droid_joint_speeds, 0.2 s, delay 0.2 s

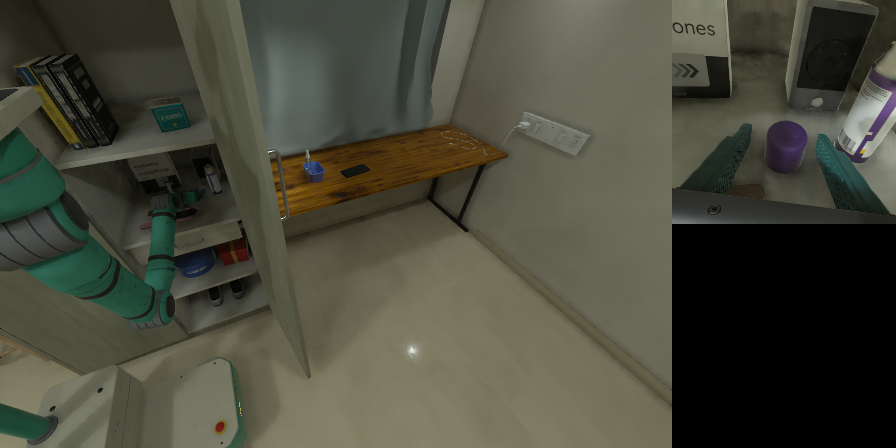R joints -103 8 23 106 -7 -50 4, 186 697 31, 23 87 -44, 97 -26 0, 76. Camera 399 -493 751, 29 68 -68, 92 -40 0

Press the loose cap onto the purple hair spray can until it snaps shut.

[0.01, 0.01, 0.00, -0.01, 0.01, 0.00, -0.01, 0.38]
